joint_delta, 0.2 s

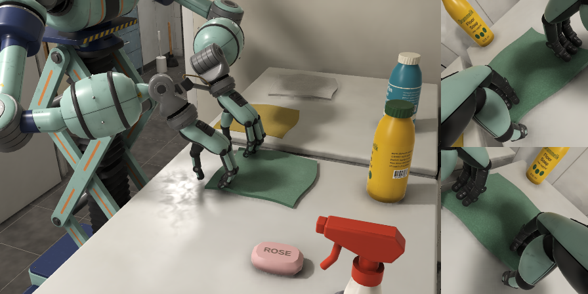R joints 27 50 -30 109 43 -72 26, 541 -300 18, -6 -1 -100, 99 16 -6, 35, tips 15 22 124, 21 72 125, 3 72 124, -12 72 121. L joints 71 -4 -89 76 38 -76 74, 549 -162 18, -5 1 -100, -98 20 6, 35, tips 15 -22 125, 21 -72 125, 4 -72 125, -13 -72 122. Torso joints 422. Camera 898 -1069 526, -35 81 -46, 92 39 -2

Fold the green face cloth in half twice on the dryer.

R449538517560504503531501t500499500i500499501m500500500r500500500 L496507483563500460548500t500500500i500500500m500499501r500500500 T499
